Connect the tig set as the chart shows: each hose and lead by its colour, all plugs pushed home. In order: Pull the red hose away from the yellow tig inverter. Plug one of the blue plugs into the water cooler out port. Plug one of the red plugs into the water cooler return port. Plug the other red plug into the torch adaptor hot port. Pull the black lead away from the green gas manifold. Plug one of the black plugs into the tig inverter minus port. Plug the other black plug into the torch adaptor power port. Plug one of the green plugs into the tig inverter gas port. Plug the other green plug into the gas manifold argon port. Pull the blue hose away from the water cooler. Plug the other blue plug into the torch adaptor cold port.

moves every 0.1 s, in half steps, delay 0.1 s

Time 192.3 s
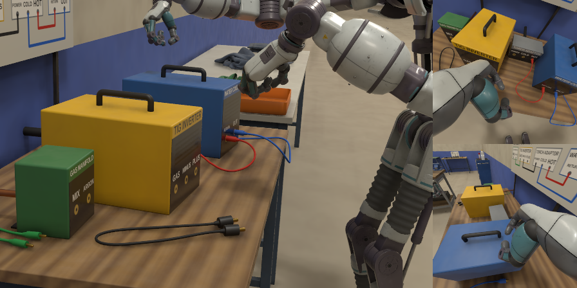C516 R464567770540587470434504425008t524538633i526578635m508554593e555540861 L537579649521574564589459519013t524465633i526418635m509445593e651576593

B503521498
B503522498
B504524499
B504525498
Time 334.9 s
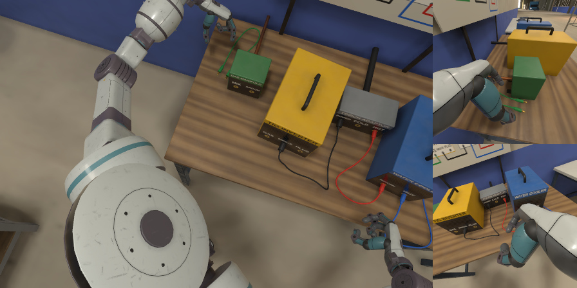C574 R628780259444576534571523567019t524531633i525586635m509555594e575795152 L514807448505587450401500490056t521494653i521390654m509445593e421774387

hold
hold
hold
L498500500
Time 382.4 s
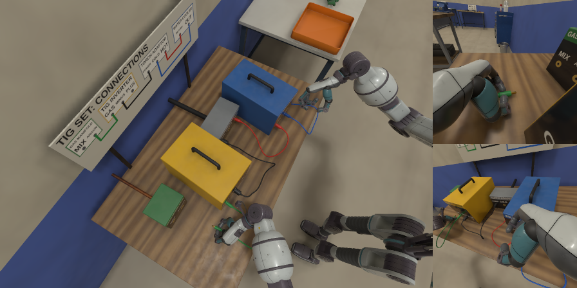C566 R613734396493575435410523536019t524531633i525586635m509555594e732748392 L506801271446582521537500593001t525458632i527429635m509446585e577736180

Lm500500496
Lm500500496
Lm500499497
hold
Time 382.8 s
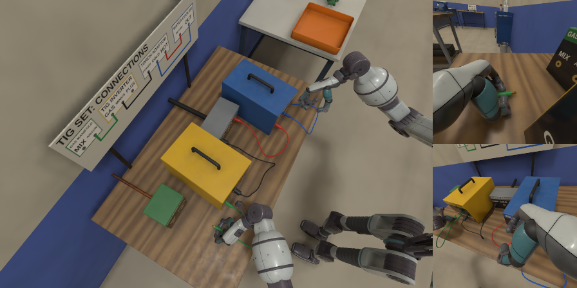C566 R613734396493575435410523536019t524531633i525586635m509555594e732748392 L506801271446582521537500593000t525458632i527429635m509446580e577736180

hold
L504476498t500492497i501508497
L506454498t501485494i502514493m500500501
L494440502506502494500t503480491i504518490
L480450508514504488500t504480490m500499500e486470480
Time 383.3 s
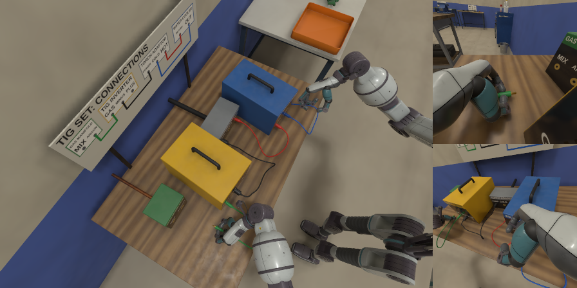C566 R613734396493575435410523536019t524531633i525586635m509555594e732748392 L506797271446582521537500593000t524458633i527430635m509445579e576735178

L462468514520508482500t503480490i504519489
L450488520522510478500t503482491i504518490m500499499
L444496519524510478500t503480489i504519488m500500499
L442494521524510480500
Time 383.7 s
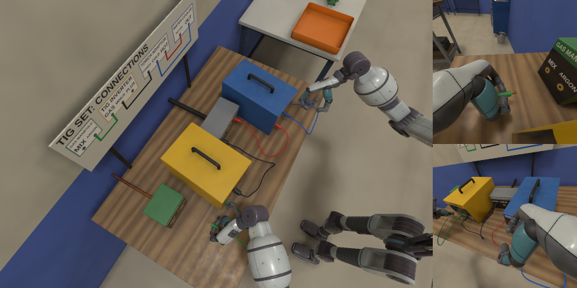C566 R613734396493575435410523536019t524531633i525586635m509555594e732748392 L500790274457584534540484590000t524457633i527430635m509444579e574730175

L444496521524510480500e486484502
L446498524522510482500e486486508
L452500520518508486500e490492510
L460502518516506488500e492496512
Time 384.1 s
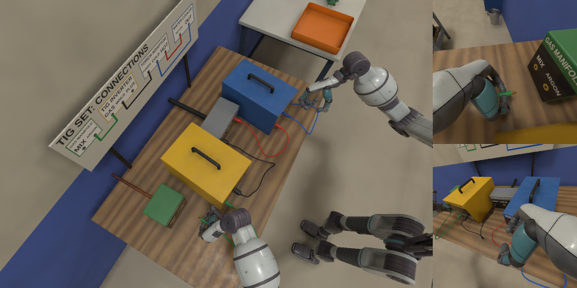C566 R613734396493575435410523536019t524531633i525586635m509555594e732748392 L489789280472582550542464583000t524457633i528430635m509444579e571728176

L470506512512504490500
L478502508508502494500
L490500504
L498502502502500500500t503483492i503516491m500500499
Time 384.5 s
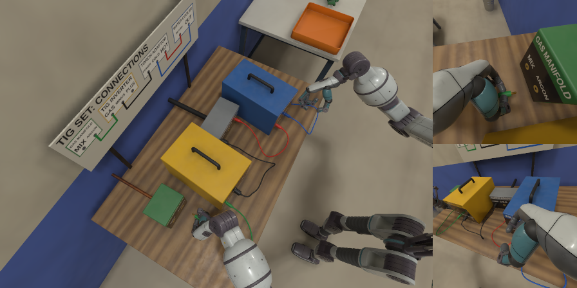C566 R613734396493575435410523536019t524531633i525586635m509555594e732748392 L482790283480579558541454578000t524457633i528430635m509444579e570727179

Lt502487494i502512493m500499498
Lt502490496i502509496
Lm499500500
Li502509495m500501501
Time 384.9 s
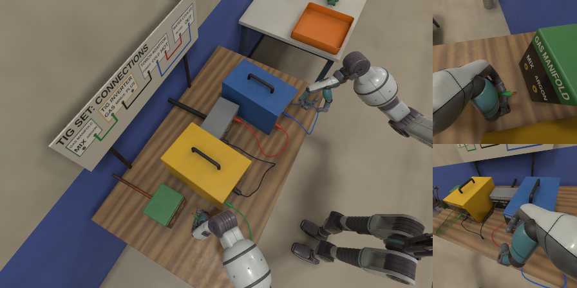C566 R613734396493575435410523536019t524531633i525586635m509555594e732748392 L482790283480579558541453578000t524457633i527430635m509443577e570727179

hold
hold
hold
L502502500
hold
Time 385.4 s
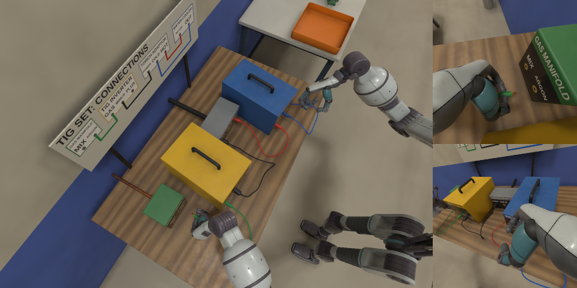C566 R613734396493575435410523536019t524531633i525586635m509555594e732748392 L482790283479579558541453578000t524457633i528430636m509444578e570727179

L500502500
hold
hold
L482496516498494498500
L466494530498486496500
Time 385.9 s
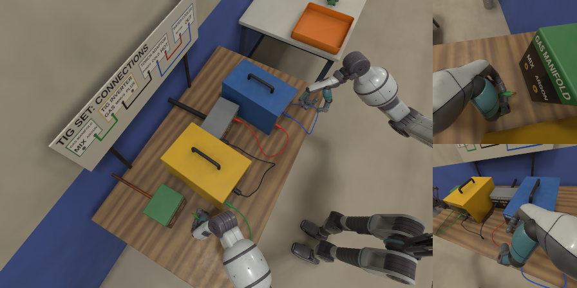C566 R613734396493575435410523536019t524531633i525586635m509555594e732748392 L482790283479579558541453578000t524457633i528430636m509444578e570728179

L464492534498486496500t503489495i501510495m500500501
L472496524498490496500t503487494i502512494
L484496512498494498500i502511494
Lt503489495i502510495
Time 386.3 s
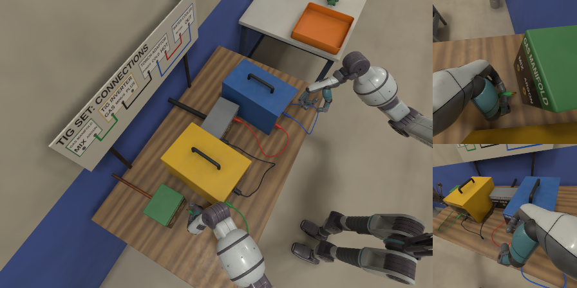C566 R613734396493575435410523536019t524531633i525586635m509555594e732748392 L475789289477580556533453582000t524457633i527430636m509444579e567728190

Lt503490495i501509495
hold
Lt502490495
hold
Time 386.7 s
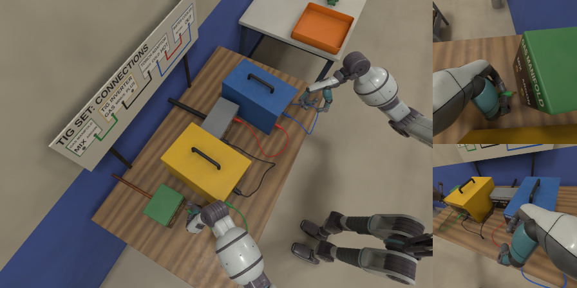C566 R613734396493576435410523536019t524531633i525586635m509555594e732748392 L475789289477580555532453582000t525458633i528430636m509444579e566728191

hold
L496500502
L492500506
L490500508
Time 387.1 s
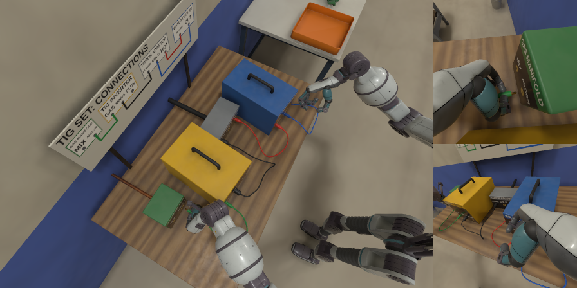C566 R613734396493575435410523536019t524531633i525586635m509555594e732748392 L474789289477580555532453582000t524458633i528430636m509444579e566728192

L490500506
L490500504e494492508
L490500504
L490500504
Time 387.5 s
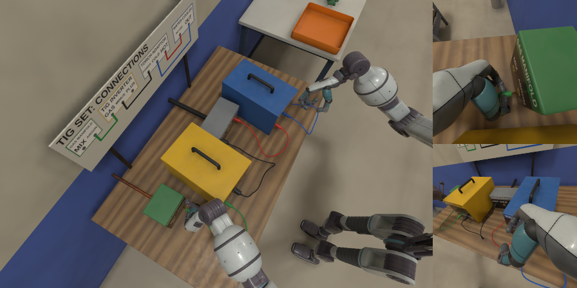C566 R613734396493575435410523536019t524531633i525586635m509555594e732748392 L472789291477580555532453582000t524458633i528430636m509444579e565727194

L492502504
L490500506
L490498506
L492500506
